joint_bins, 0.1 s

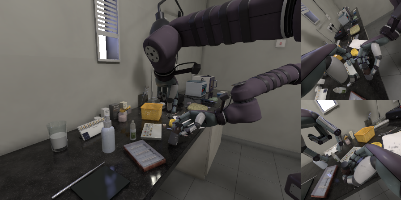R joints -41 73 47 76 51 -36 -20, 336 563 814, -17 87 -46, 98 19 1, 33, tips 15 12 140, 20 61 141, 4 59 141, -13 51 135, -27 55 121. L joints -42 -33 -65 95 -14 67 -59, 340 594 887, 7 -4 -100, -89 45 -8, 36, tips 15 -17 140, 24 -68 141, 6 -68 140, -9 -33 70, -22 -32 62. Torso joints 304. Camera -154 770 1055, 95 -19 -23, -19 -98 2

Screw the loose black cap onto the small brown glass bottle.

136 119 127 138 128 132 126 130 128 128 128 129 131 128 128 131 128 128 134 128 128 134 128 142 133 132 139 136 97 144 82 128 128 128 128 128 128 128 128 128 128 128 128 128 128 128 128
